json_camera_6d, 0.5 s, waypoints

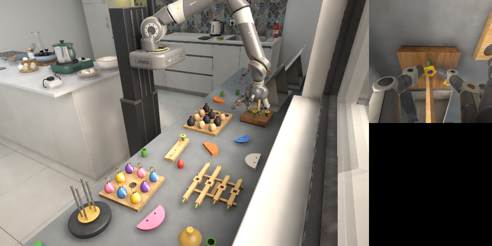R 392 -70 1294, 13 73 67, -82 -30 49, 24, tips 0 -25 176, 30 115 164, 0 22 178, -30 116 164. Base. Camera 1451, -3 -88 -48
{"arm": {"position": [0.392, -0.070, 1.294], "rotation": [-0.554, 0.616, -0.561, -0.822, -0.297, 0.486], "gripper": 0.024, "thumb": [0.000, -0.025, 0.176], "index": [0.030, 0.115, 0.164], "middle": [0.000, 0.022, 0.178], "ring": [-0.030, 0.116, 0.164]}, "base": [0.000, 0.000, 0.000]}

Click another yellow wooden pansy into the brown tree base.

{"arm": {"position": [0.392, -0.067, 1.295], "rotation": [-0.554, 0.616, -0.561, -0.822, -0.297, 0.486], "gripper": 0.009, "thumb": [0.000, -0.024, 0.175], "index": [0.030, 0.116, 0.164], "middle": [0.000, 0.019, 0.178], "ring": [-0.030, 0.116, 0.164]}, "base": [0.000, 0.000, 0.000]}
